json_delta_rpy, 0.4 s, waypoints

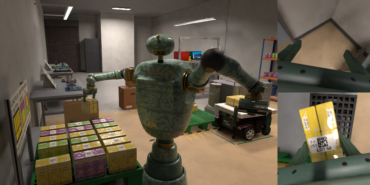R 79 -747 379, -5 -33 -94, -98 18 -1, 75. L 220 557 516, 74 16 -66, 21 -98 0, 110. Base. Camera 1139 721 838, -75 -63 -22, -64 76 0

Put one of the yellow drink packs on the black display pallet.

{"right": {"position": {"x": -113.9, "y": -65.1, "z": -67.0}, "rotation": {"roll": -0.3, "pitch": 0.4, "yaw": -13.3}, "grip": 0.57}, "left": {"position": {"x": -0.3, "y": 1.3, "z": -0.9}, "rotation": {"roll": -0.1, "pitch": 0.0, "yaw": 0.0}}, "base": {"forward": 0.0, "left": 0.1, "turn_left": 0.0}}
